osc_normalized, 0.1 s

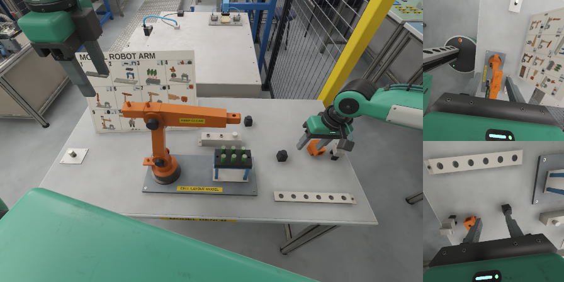R 578 -167 115, 4 12 -99, -33 94 10, 54. L 371 327 402, 0 0 -100, 97 25 0, 58. Base. Head 17 52. Camera 126 23 624, 59 18 -79, 29 -96 0

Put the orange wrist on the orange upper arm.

[0.103, -0.082, -0.045, -0.050, 0.011, 0.042, 0.01, 0.000, 0.000, 0.000, 0.000, 0.000, 0.000, -0.05, 0.000, 0.000, 0.000, 0.000, 0.000]
